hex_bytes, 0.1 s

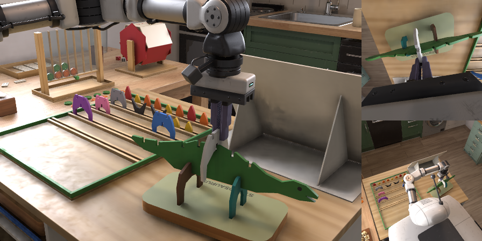R 78 316 728, 0 100 0, -85 0 53, 5. Base. Camera 487, 0 37 93, 100 0 0

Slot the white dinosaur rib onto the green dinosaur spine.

7FC803822800800800FFF800800800
